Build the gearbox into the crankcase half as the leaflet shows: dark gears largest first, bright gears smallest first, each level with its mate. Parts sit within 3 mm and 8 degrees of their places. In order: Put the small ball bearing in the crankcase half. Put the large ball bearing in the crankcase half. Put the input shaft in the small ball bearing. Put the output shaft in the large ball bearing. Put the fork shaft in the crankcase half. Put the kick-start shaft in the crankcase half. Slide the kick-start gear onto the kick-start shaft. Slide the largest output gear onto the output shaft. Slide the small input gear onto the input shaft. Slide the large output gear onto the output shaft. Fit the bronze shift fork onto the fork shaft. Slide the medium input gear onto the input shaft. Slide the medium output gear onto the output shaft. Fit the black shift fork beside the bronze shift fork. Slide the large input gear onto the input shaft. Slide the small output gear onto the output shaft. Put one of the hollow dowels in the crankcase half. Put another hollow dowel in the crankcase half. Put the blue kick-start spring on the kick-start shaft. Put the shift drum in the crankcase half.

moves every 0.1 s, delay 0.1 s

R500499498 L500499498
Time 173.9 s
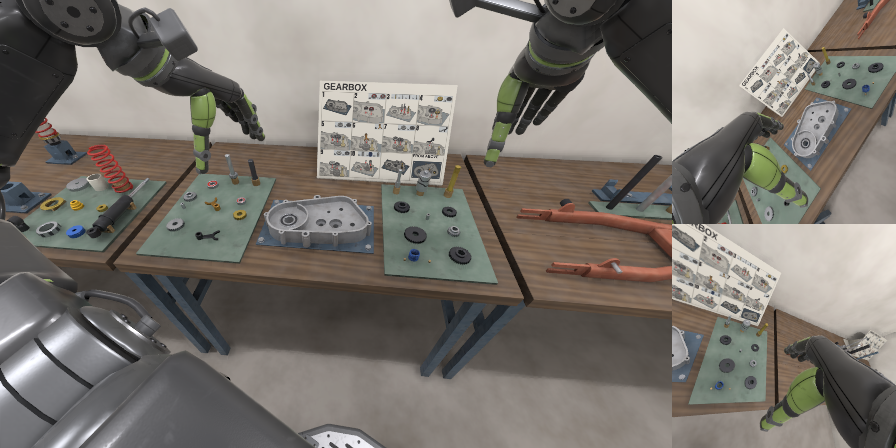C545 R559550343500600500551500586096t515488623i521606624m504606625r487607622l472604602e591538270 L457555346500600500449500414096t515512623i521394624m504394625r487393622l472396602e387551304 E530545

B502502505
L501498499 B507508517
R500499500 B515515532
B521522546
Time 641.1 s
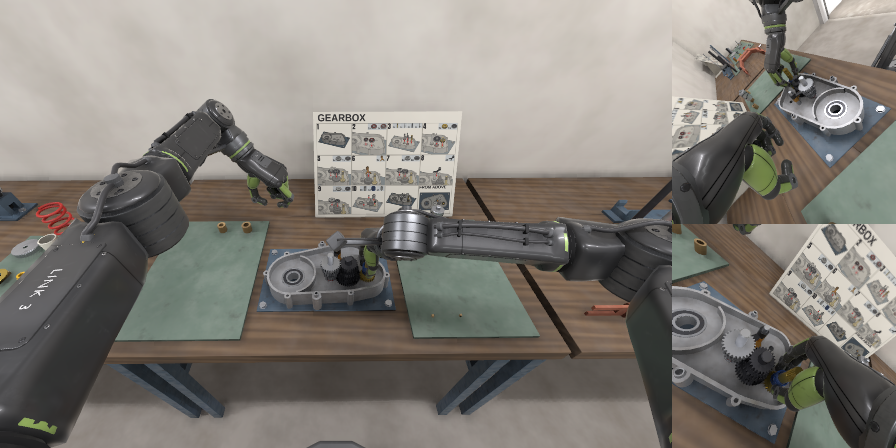C543 R517623345497600496491504600018t517530624i524563625m506563625r490543556l478542551e595566302 L460606377500600500402500522013t518473606i517433608m507456574r490460566l478461560e437557313 E500543

Rt500498500i500502500m500502500
Rt500496500i500504500m500504500
Rt500492500i500509500m500509500r500499502l500499501
Rt499494500r500497503l501498505
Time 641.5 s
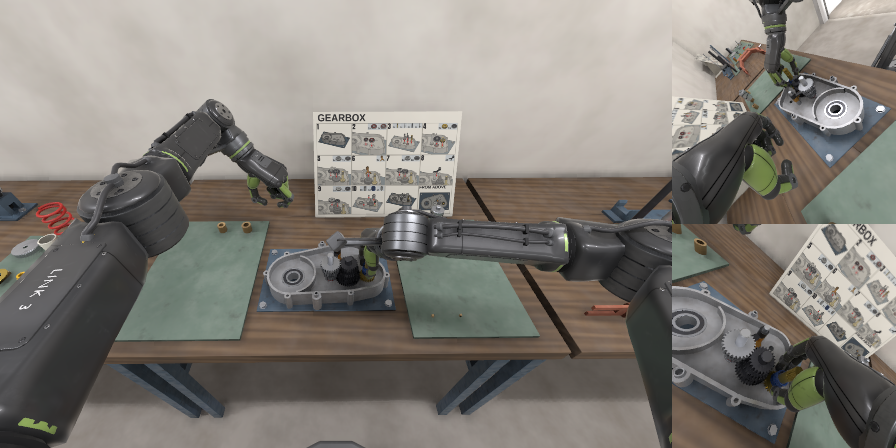C543 R517624345497600496491504600023t516527624i524565625m506565625r490543556l478542551e595566302 L460606377500600500402500522013t518473606i517433608m507456574r490460566l478461560e437557313 E500543

Rr500499505l500499503
Ri499501500r500499503l501498503
Rr500500502l501498503
R500498500r500500502
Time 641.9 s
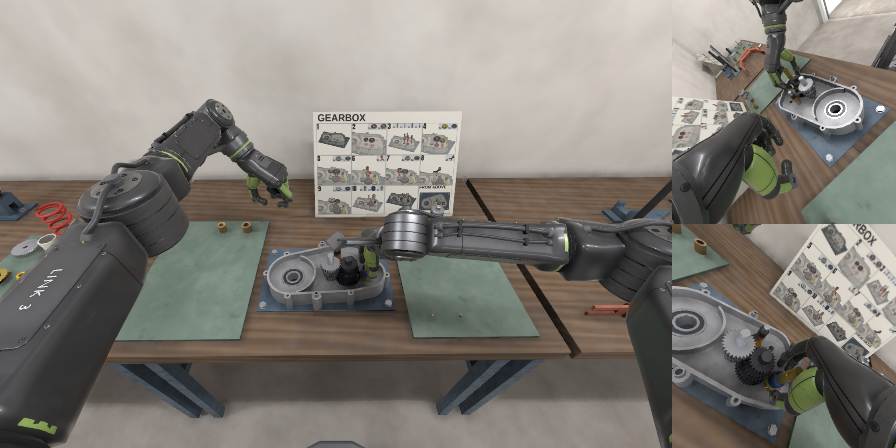C543 R517624345497600496491504600036t516522624i524573626m507572625r490541560l478540555e595566302 L460606377500600500402500522013t518473606i517433608m507456574r490460566l478461560e437557313 E500543

R500496500r500500502l500500502
R500493499r500500502l500500502
R500488499r500500502
R500482500r500500502
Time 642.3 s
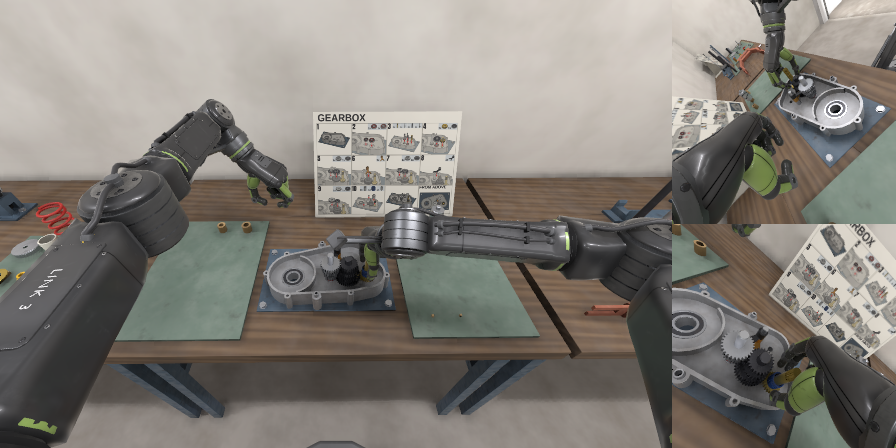C543 R517622345497600496491504600036t515521624i524573626m507573625r490541563l479539558e595565302 L460607377500600500402500522013t518473606i517433608m507456574r490460566l478461560e437557313 E500543

R500475500r500500502l500501501
R499471499
R499472499
R499476499e498485502
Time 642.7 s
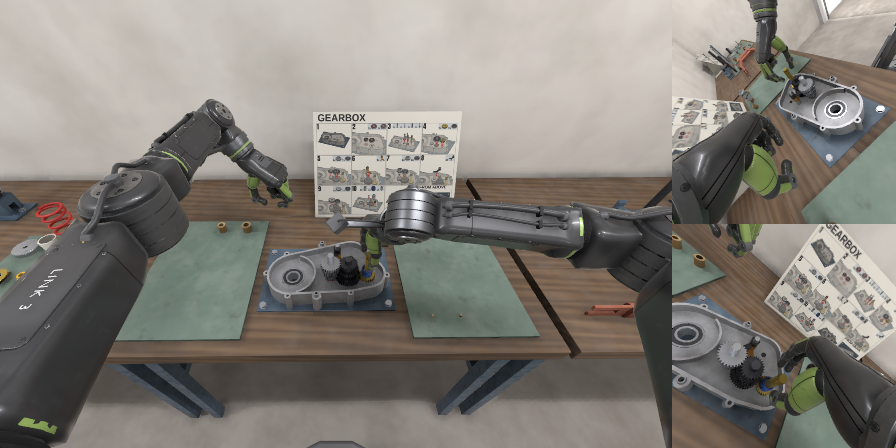C543 R517612345497600496491504600036t515521624i524573626m507573625r490541565l479539559e596561302 L460606377500600500402500522013t518473606i517433608m507456574r490460566l478461560e437557313 E500543

R500484499
R500493500
R500499499
hold
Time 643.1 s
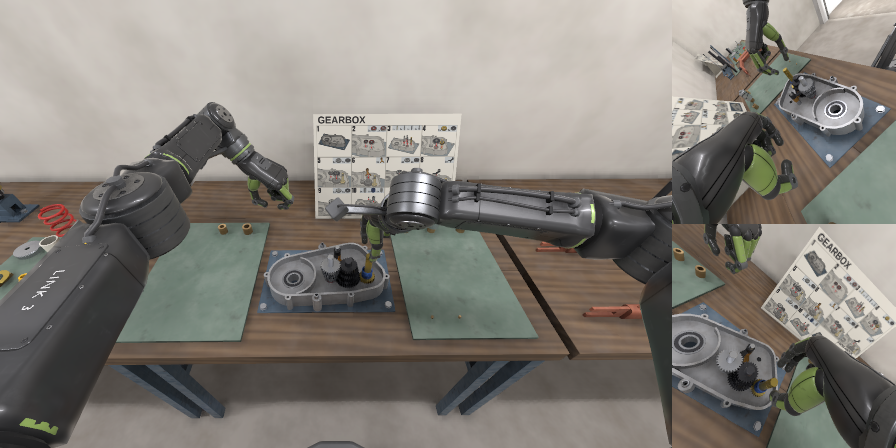C543 R520605344497600496492504600036t515521624i524573626m507573625r490541566l479539560e598556300 L463606377500600500403500523013t518473606i517433608m507456574r490460566l478461560e440555313 E500543

hold
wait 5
R506498505501497499500t500498500i500501500m500501500
R513497511501494499500t500497500i500503500m500503500
R521497517501492500500
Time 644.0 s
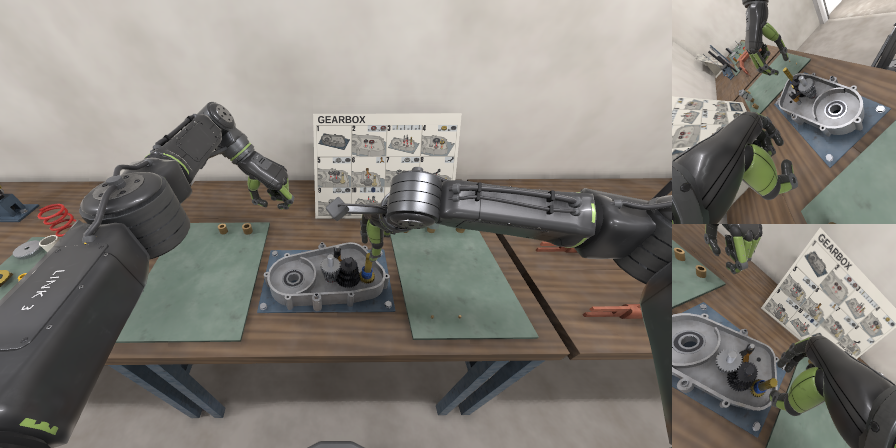C543 R521605345497600496490503599037t515521624i524573626m507573625r490541566l479539560e599556300 L463606377500600500403500523013t518473606i517433608m507456574r490460566l478461560e440555313 E500543

R528497522501489500500t500497500i500503500m500503500
R531496525501488500500
R530495526501489500500t500497500i500503500m500503500
R529497525501489500500
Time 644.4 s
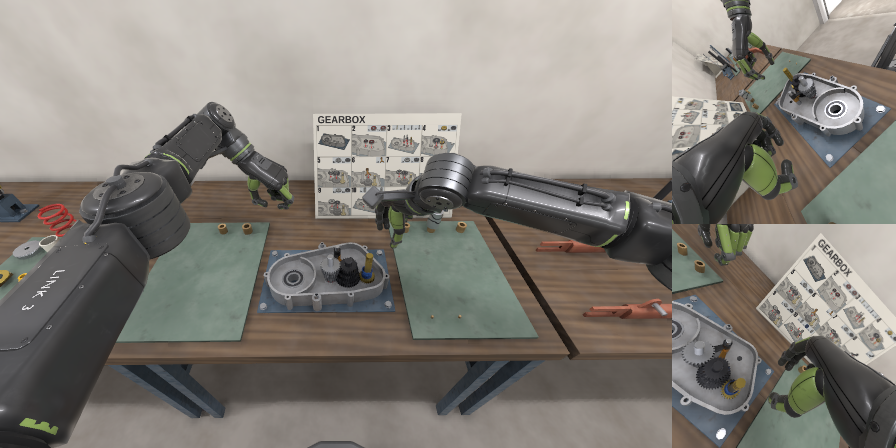C543 R532604355498600497475503597044t515518624i524576626m507576625r490541566l479539560e606556294 L463606377500600500403500523013t518473606i517433608m507456574r490460566l478461560e440555313 E500543

R528500525501489500500t500497500i500503500m500503500
R528501525501489500500
R529500525501489499500t500497500i500503500m500503500e502500498
R530499524502489499500i500502500
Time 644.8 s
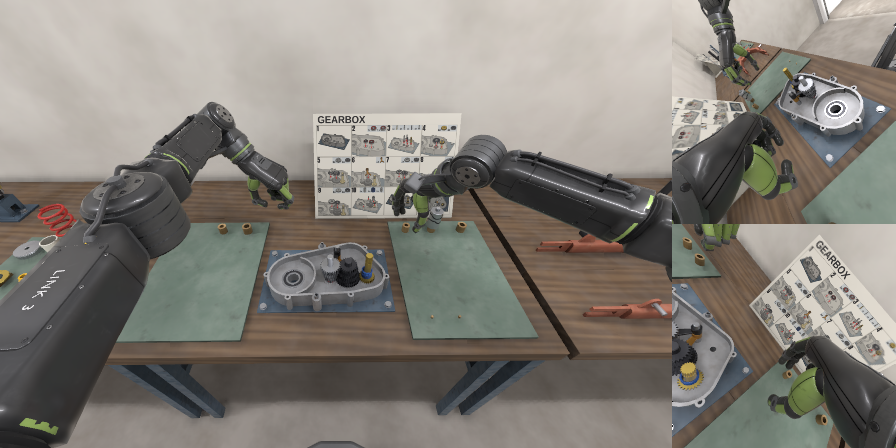C543 R545604366499600497459502591050t515515624i524579626m507580625r490541566l479539560e610557291 L463606377500600500403500523013t518473606i517433608m507456574r490460566l478461560e440555313 E500543

R530499524502490500500 L500499497
R530501523501490500500
R528500523501489499500
R527504522501490499500
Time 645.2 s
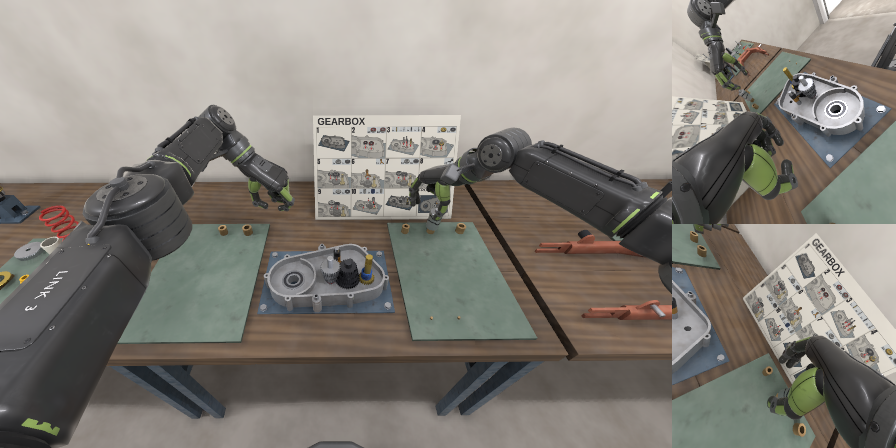C543 R552604376499600499445501584054t515513624i524581626m507582625r490541566l479539560e602558291 L457606376500600500403500522013t518473606i517433608m507456574r490460566l478461560e434555311 E500543

R524509521501491499500
R517512516501494499500
R511512511
R507510506
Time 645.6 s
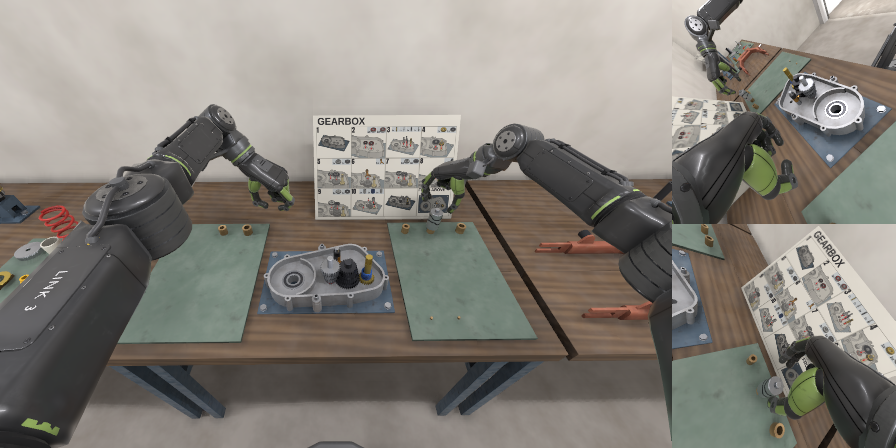C543 R562608386500600499435501576054t515513624i524581626m507582625r490541566l479539560e596561296 L457606376500600500403500522013t518473606i517433608m507456574r490460566l478461560e434555311 E500543

R503507503
R501503501
hold
hold
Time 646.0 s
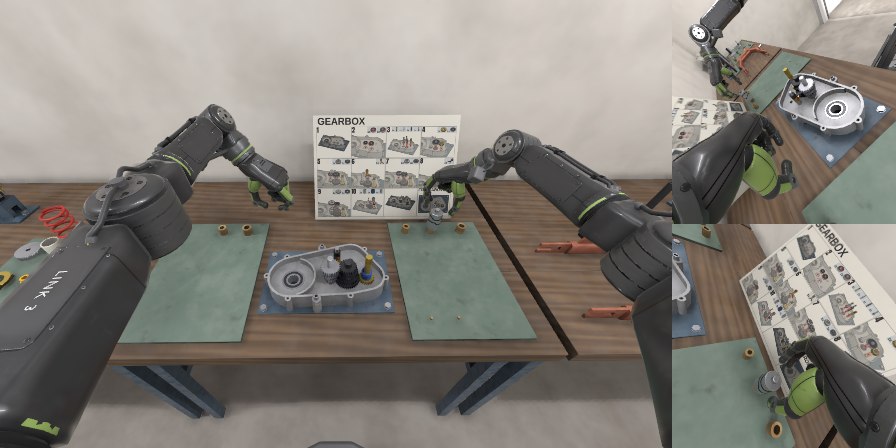C543 R565612388500600499435501576054t515513624i524581626m507582625r490541566l479539560e593563297 L457606376500600500403500522013t518473606i517433608m507456574r490460566l478461560e434555311 E500543

hold
hold
hold
R498498498
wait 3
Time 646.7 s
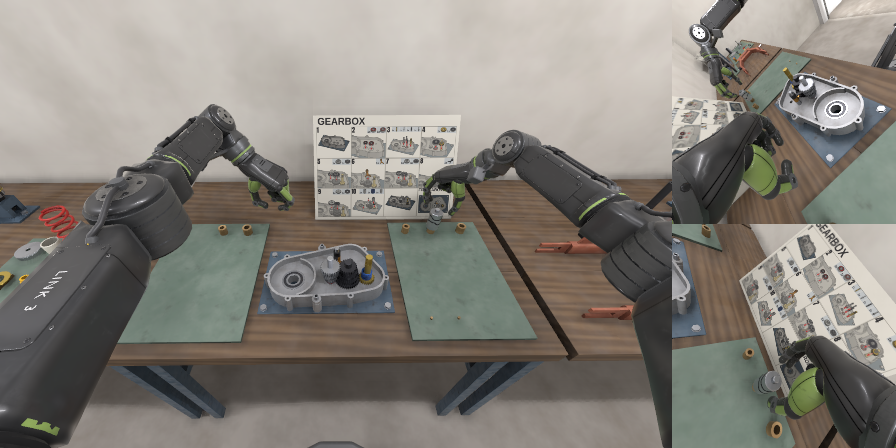C543 R564612388500600500435501576054t515513624i524581626m507582625r490541566l479539560e593563297 L457606376500600500403500522013t518473606i517433608m507456574r490460566l478461560e434555311 E500543

Le507500500
hold
hold
hold
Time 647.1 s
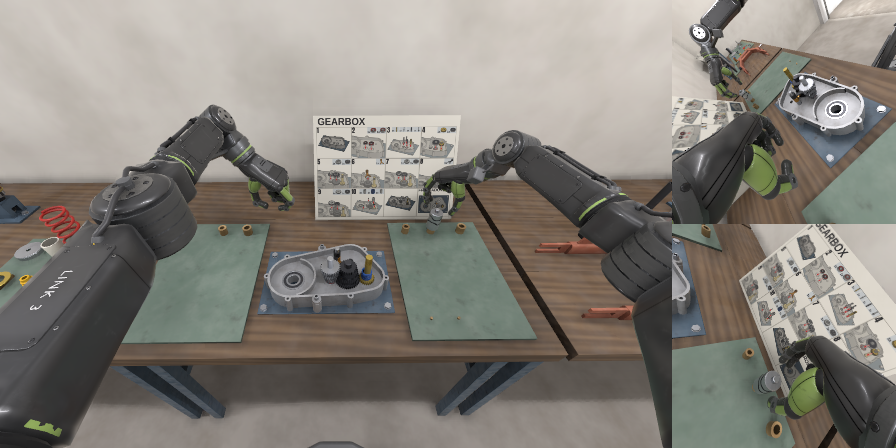C543 R565612388500600500435501576054t515513624i524581626m507582625r490541566l479539560e593563297 L457606376500600500402500522013t518473606i517433608m507456574r490460566l478461560e436555311 E500543

hold
R499503498
R499509498
R499512498
R499513498t500502500
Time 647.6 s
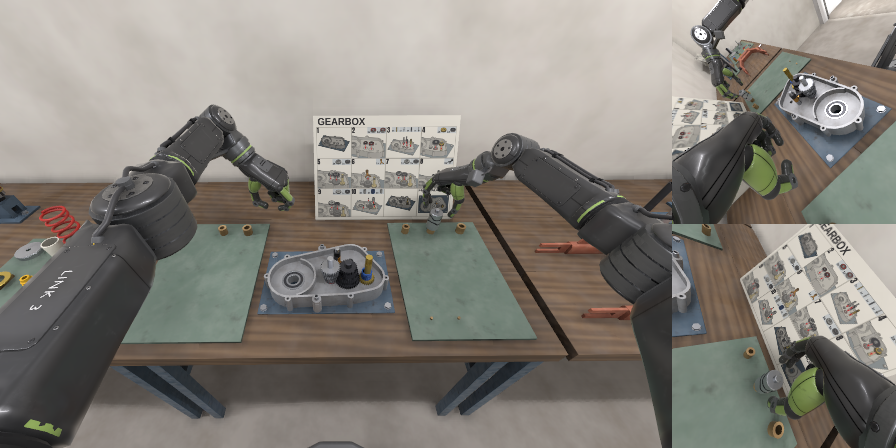C543 R564614388500600500435501576054t515513624i524581626m507582625r490541566l479539560e593564297 L457606376500600500403500522013t518473606i517433608m507456574r490460566l478461560e436555311 E500543

R500510498t500506500i500497500m500498500l500500499
R500506499t500503500i500496500m500496500l501500500
R500503499t500506500
R499502498t500499500
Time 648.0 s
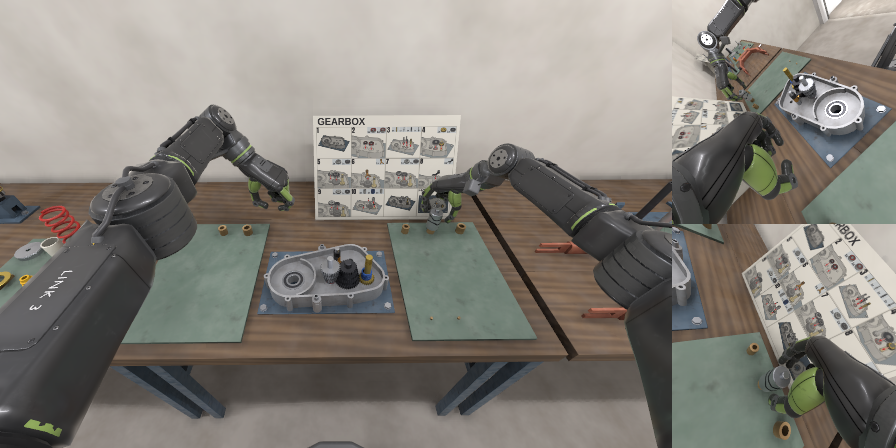C543 R565619388500600500435501576048t515516624i524579626m507580625r490541566l479539559e593566297 L457606376500600500403500522013t518473606i517433608m507456574r490460566l478461560e436555311 E500543

Rt500499500
hold
hold
Rt500505500i500495500m500495500
hold
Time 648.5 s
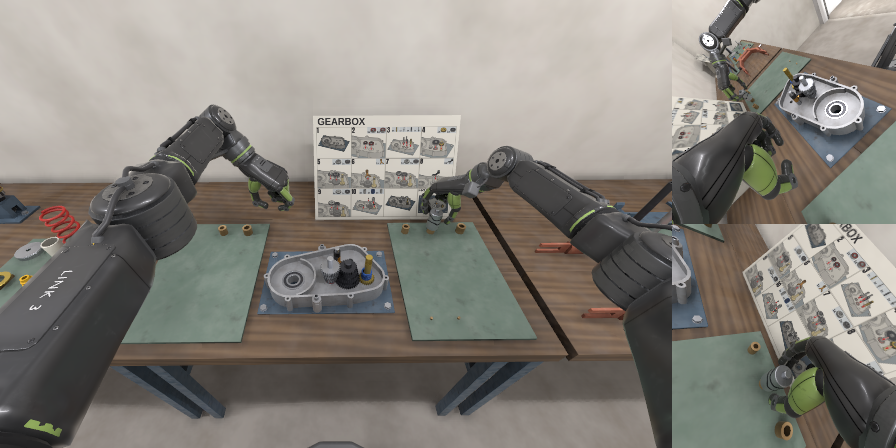C543 R565620387500600500435501576046t515516624i524577626m507578625r490541566l479539559e593567297 L457606376500600500403500522013t518473606i517433608m507456574r490460566l478461560e436555311 E500543

Ri500494500m500495500
Rt500504500i500494500m500495500
Rt500504500i500494500m500495500
Rt500504500i500494500m500495500
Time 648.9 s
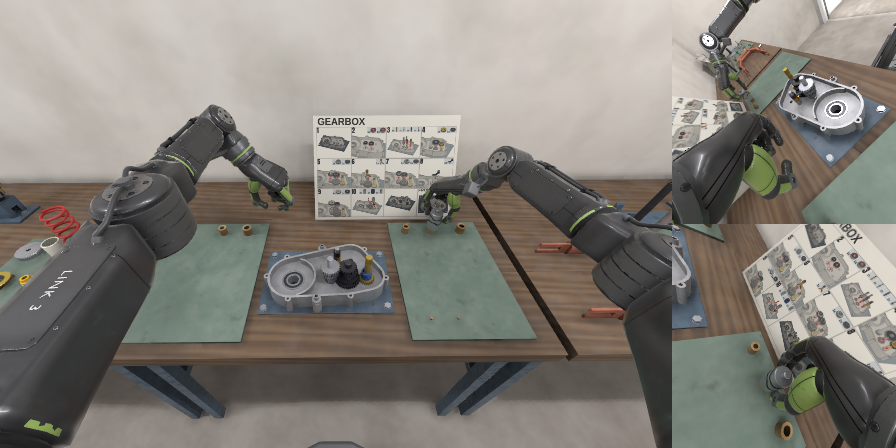C543 R565620387500600500435501576034t515522624i524571626m507571625r490541566l479539559e593567297 L457606376500600500403500522013t518473606i517433608m507456574r490460566l478461560e436555311 E500543

Rt500504500i500500499m500495500
Rt500499500m500495500
Rt500505499i499495499m500499499
Rt501513497i499490499m499495498r500500498l500500498
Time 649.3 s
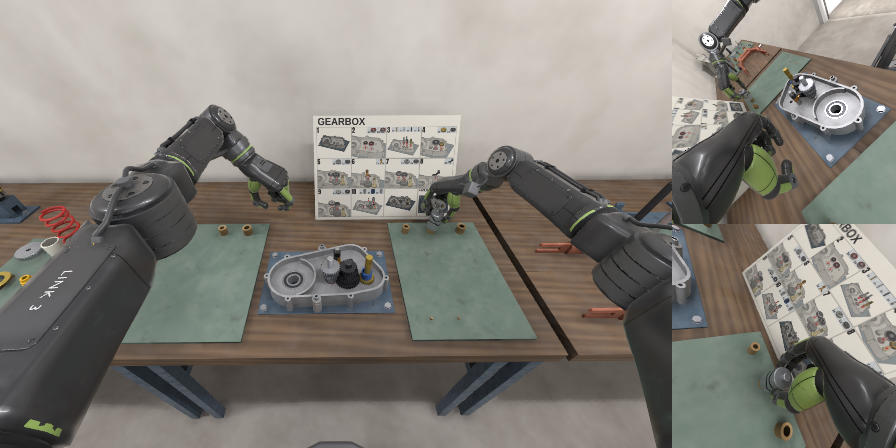C543 R565620388500600500435501576030t515523625i524569625m507567626r490541566l479539559e593567297 L457606376500600500403500522013t518473606i517433608m507456574r490460566l478461560e436555311 E500543

Rt501517495i499490498m499494497r500500497
Rt501516496l500500497
Ri499490498m500494498r500500497
R499497499t501516496m500493498r500500497l500500498
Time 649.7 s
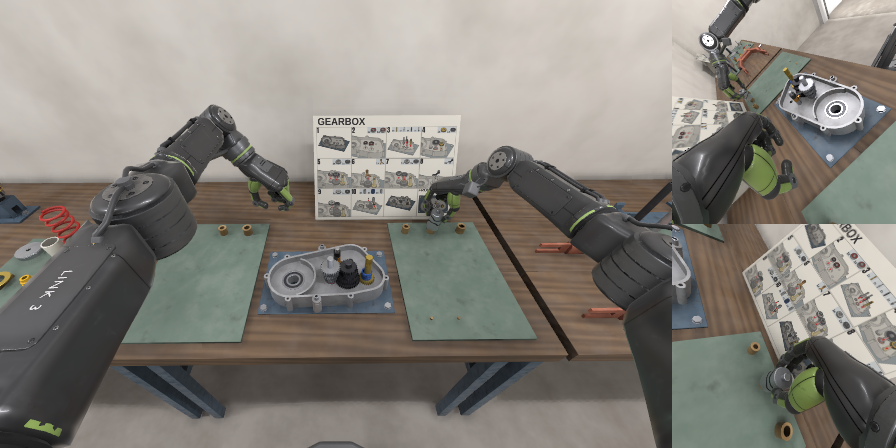C543 R565620387500600500435500576027t515525624i524567626m506566625r490541563l479539557e593567297 L457606376500600500403500522013t518473606i517433608m507456574r490460566l478461560e436555311 E500543

R499495498i499489497l500500498
R499492498t502517496i498489497r500500497l501501498
R500489499t502519495i498488497m500492497l501501498
R500487499t503521494i498488496m500491496r500501497l500501498
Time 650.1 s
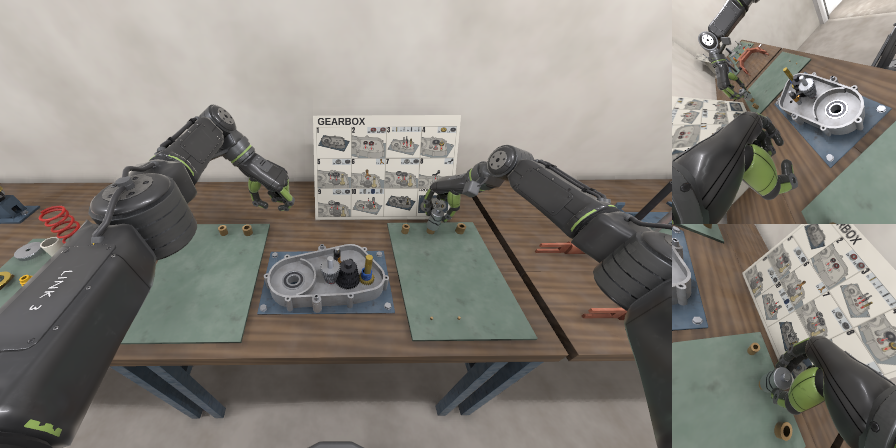C543 R564619387500600499435501576027t515525624i524567626m506566625r490541560l479540555e593566296 L457606376500600500403500522013t518473606i517433608m507456574r490460566l478461560e436555311 E500543

R499486499t503522493i498487496l500500498
R499486499t503522494r500501498l500501498
R499486499l500501499
R498487498
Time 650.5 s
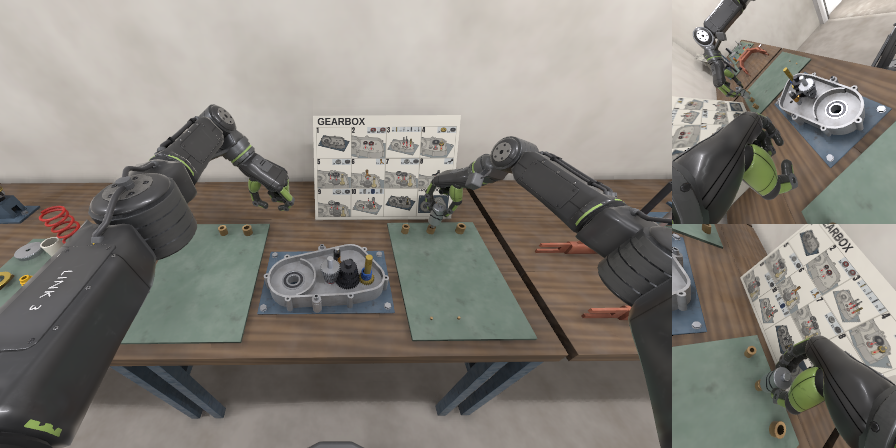C543 R565615388500600500435501576026t515525624i524567626m506566625r490542557l479541552e593564297 L457606376500600500403500522013t518473606i517433608m507456574r490460566l478461560e436555311 E500543

R498490498m500492497r499501499
R498493498
hold
hold
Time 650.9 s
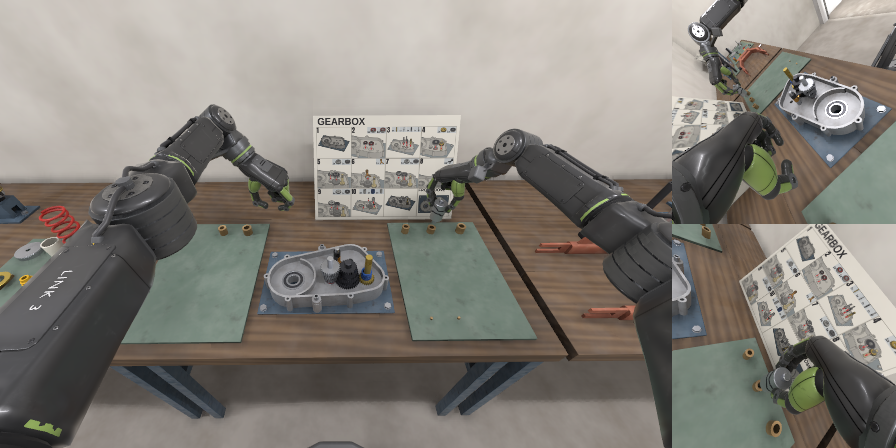C543 R564611387500600500435501576026t515525624i524566626m506566625r490542556l479541551e594563297 L457606376500600500403500522013t518473606i517433608m507456574r490460566l478461560e436555311 E500543

hold
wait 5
R494492496
R488487493500499500500
R482484490500498500500
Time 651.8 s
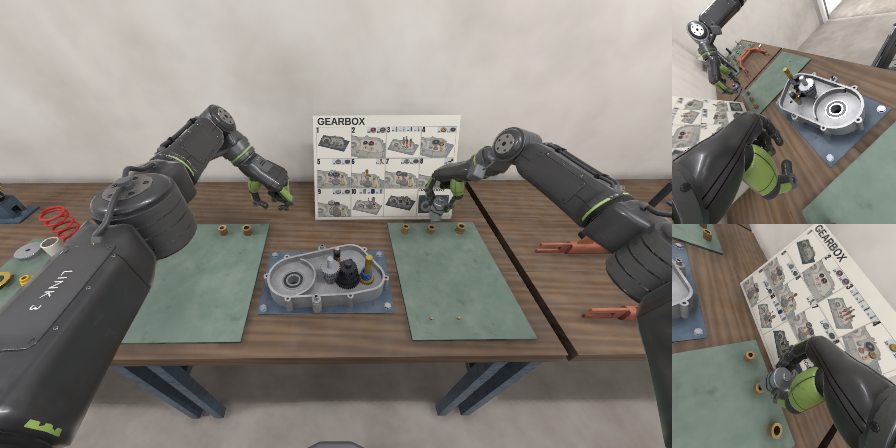C543 R563609387500600500435501576026t515525624i524566626m506566625r490542556l478541551e594562296 L457606375500600500403500522013t518473606i517433608m507456574r490460566l478461560e435555311 E500543

R477484487500498500500
R474488485500498500500e503493499
R472493484499497499500
R471496484499497499500
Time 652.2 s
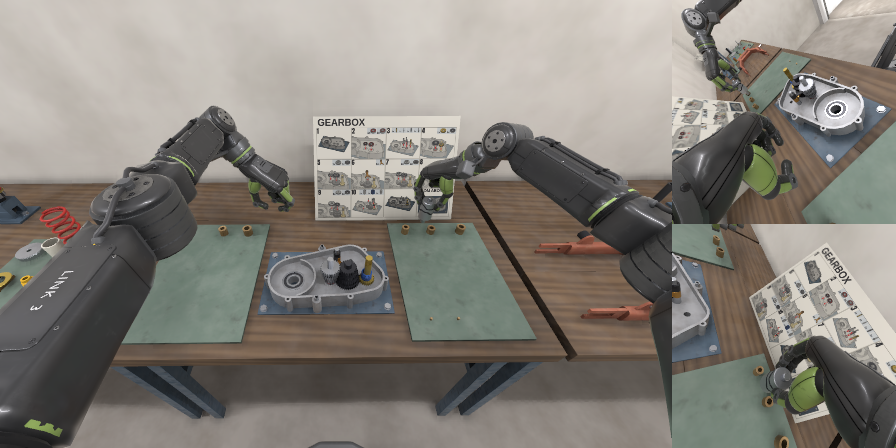C544 R561610383501600499432501573026t515525624i524566626m506566625r490542556l478541551e605565297 L465611377500600500402500522013t518473606i517433608m507456574r490460566l478461560e444559312 E500543

R469499483499497500500
R469498483500497500500
R470498483500497500500
R470497484e496497504
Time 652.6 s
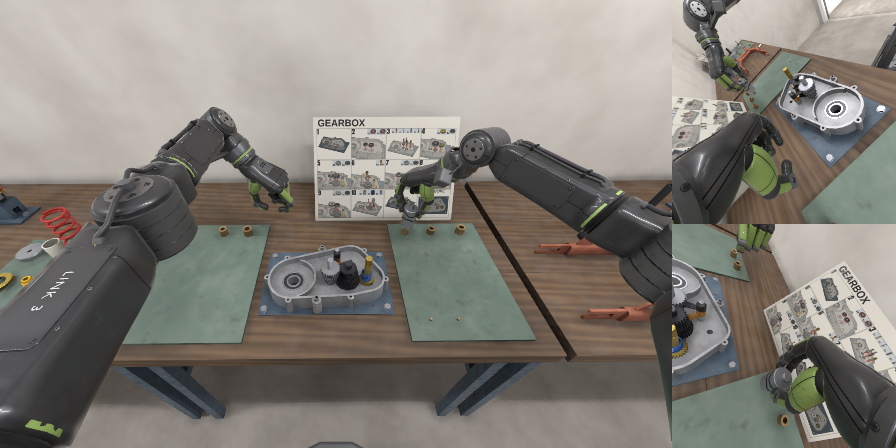C544 R548610376502600499429502570026t515525624i524566626m506566625r490542556l478541551e605565297 L465612377500600500402500522013t518473606i517433608m507456574r490460566l478461560e444560312 E500543

R470497485499498500500
R468495485499497500500
R467495484500497500500t504522494i498486496
R469497484500497500500
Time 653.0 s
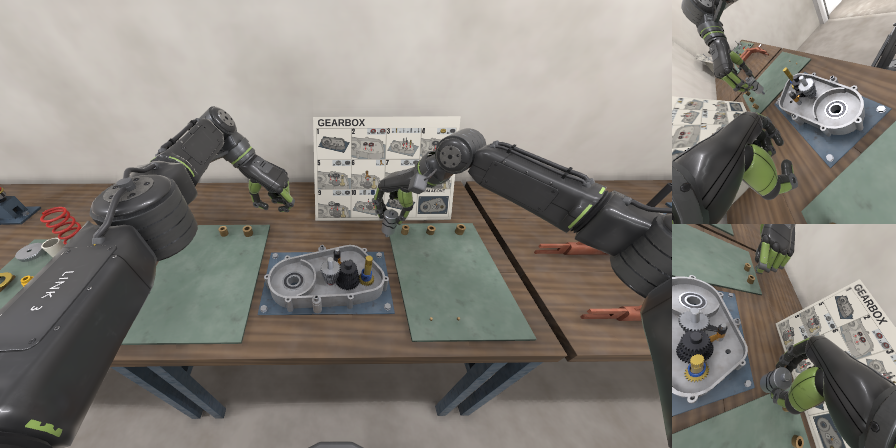C544 R534609370502600498426503567026t515525624i524566626m506566625r490542556l478541551e602564299 L465611377500600500402500522013t518473606i517433608m507456574r490460566l478461560e444560312 E500543

R471499484499497500500
R472500485499497499500e488498508
R472501487
R474505488500499500500
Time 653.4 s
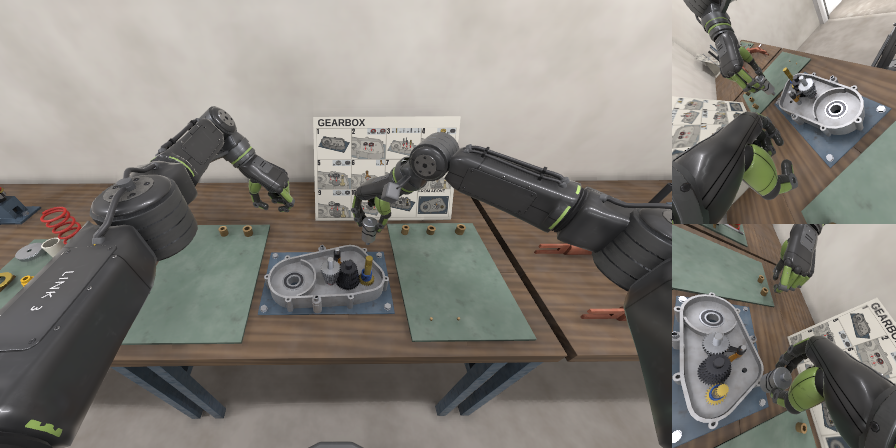C544 R521609363503600497423504564026t516525624i525567626m506566625r490542556l478541551e598564301 L465611377500600500402500522013t518473606i517433608m507456574r490460566l478461560e444560312 E500543

R477511487
R484514490
R491514494
R496510496
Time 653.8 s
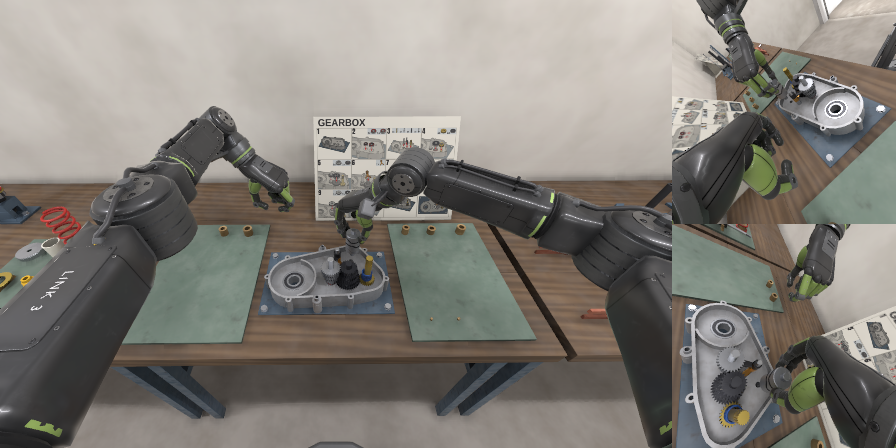C544 R513615359503600497423504563026t516525624i525567626m506566625r490542556l478541551e594566304 L465611377500600500402500522013t518473606i517433608m507456574r490460566l478461560e444560312 E500543

R498506497
R499502498
hold
hold
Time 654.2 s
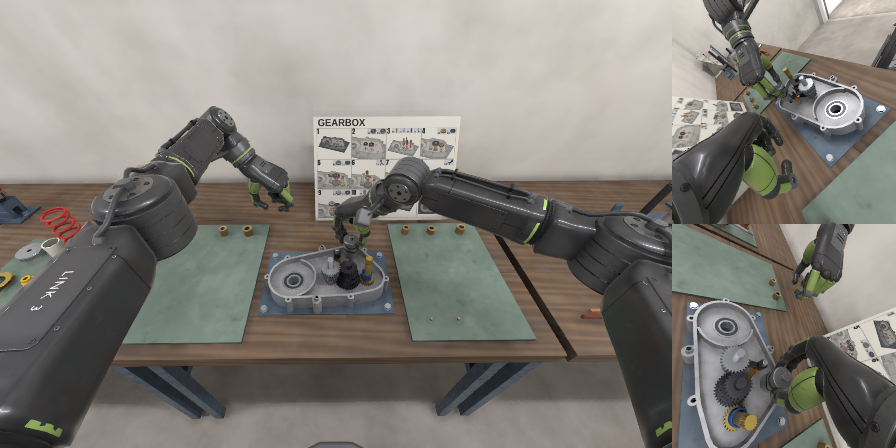C544 R512618359502600497423504563026t516525624i525567626m506566625r490542556l478541551e593568304 L465611377500600500402500522013t518473606i517433608m507456574r490460566l478461560e444560312 E500543

hold
hold
Ri497485495m500493498
R501498499
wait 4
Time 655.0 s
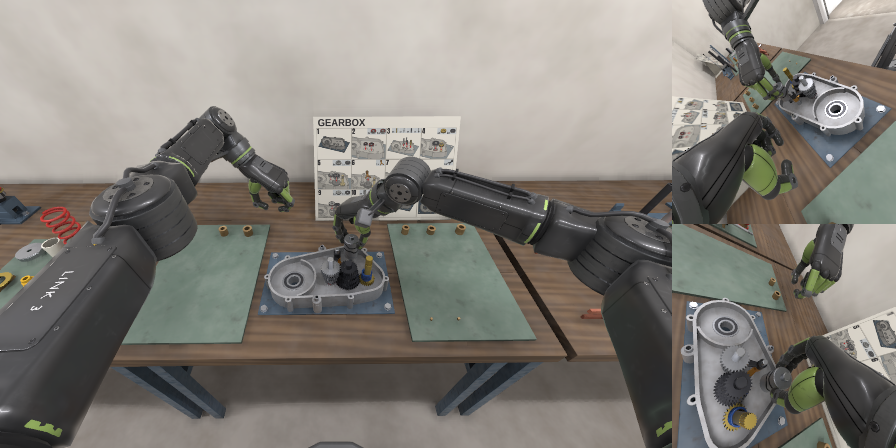C544 R512618359502600497423504563026t516525624i524567626m507566625r490542556l478541551e594568303 L465611377500600500402500522013t518473606i517433608m507456574r490460566l478461560e444560312 E500543

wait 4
R500500499
R500502499
R500502499e499499501
R499501498
hold
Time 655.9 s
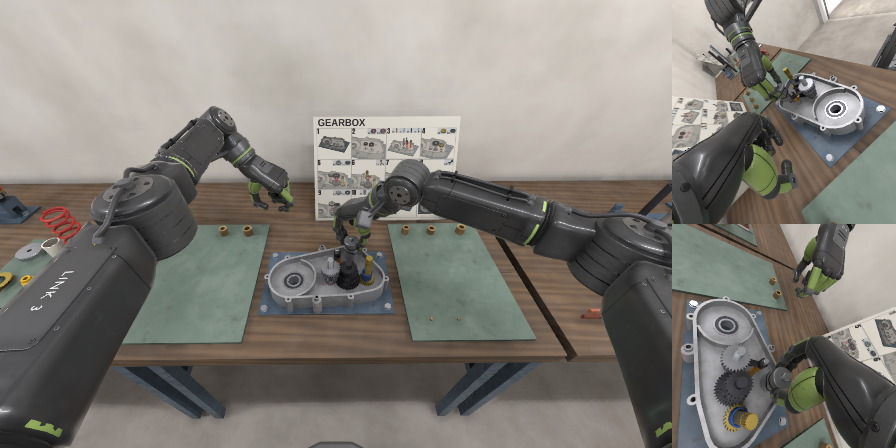C544 R512619359502600497423504563026t516525624i524567626m507566625r490542556l478541551e594568303 L465611377500600500402500522013t518473606i517433608m507456574r490460566l478461560e444560312 E500543

hold
R500498499
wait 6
R501499499
R501499500
R501499500
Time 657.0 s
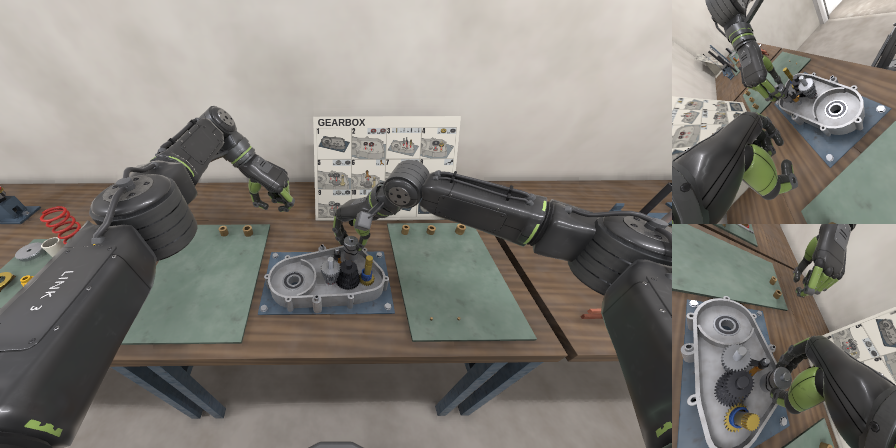C544 R512620358502600497423504563026t516525624i524567626m507566625r490542556l478541551e594568303 L465611377500600500402500522013t518473606i517433608m507456574r490460566l478461560e444559312 E500543

R500499499t502521494
R500500499
R500501498
R500501498
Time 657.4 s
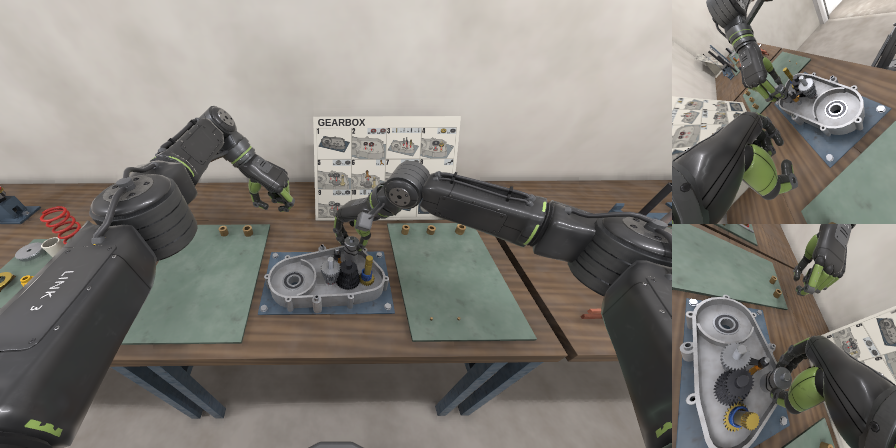C544 R513620359502600497423504563026t515525624i524566626m507566625r490542556l478541551e594568303 L465611377500600500402500522013t518473606i517433608m507456574r490460566l478461560e444559312 E500543

hold
R500499499
hold
hold
hold
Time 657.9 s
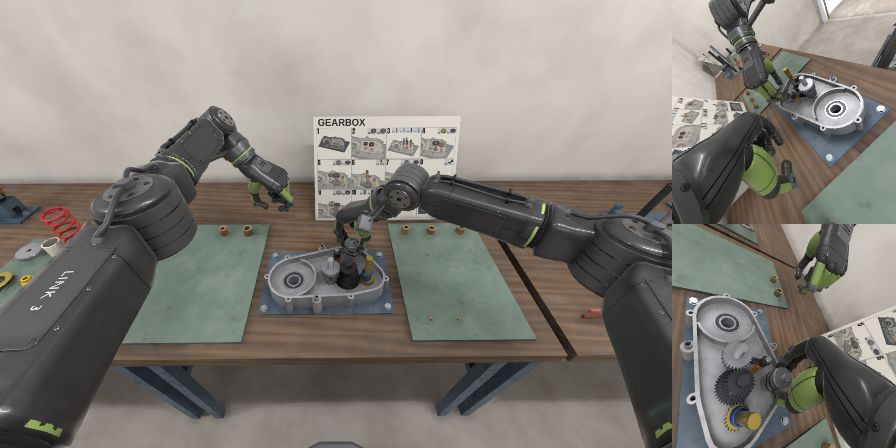C544 R513621359502600497423504563026t515525624i524566626m507566625r490542556l478541551e594569303 L465611377500600500402500522013t518473606i517433608m507456574r490460566l478461560e444559312 E500543

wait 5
R500499499
R501501499
R501503499
R500503499
R500503499
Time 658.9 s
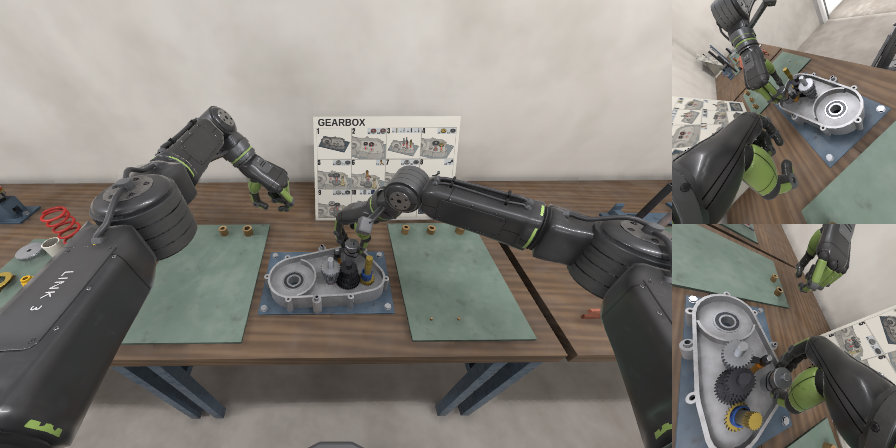C544 R513623359502600497423504563026t515525624i524566626m507566625r490542556l478541551e594569303 L465611377500600500402500522013t518473606i517433608m507456574r490460566l478461560e444559312 E500543

R500503499
hold
R500499498
hold
